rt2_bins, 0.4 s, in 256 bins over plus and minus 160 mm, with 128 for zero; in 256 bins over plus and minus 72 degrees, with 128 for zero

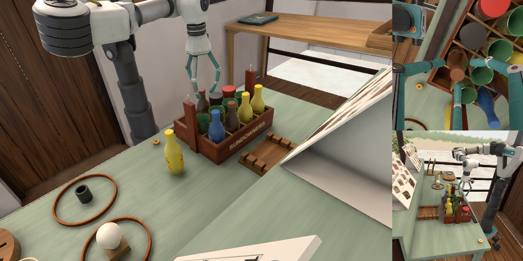R 435 -70 167, 1 -1 -100, 94 -34 1, 54, tips 0 -34 200, 28 16 199, -30 17 199. Base. Camera 819 -732 566, -44 67 -60, 87 48 -9

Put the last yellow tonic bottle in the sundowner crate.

0 129 122 164 128 128 128 176 128 128 128 128 128 128 128 128 128 128 128 128
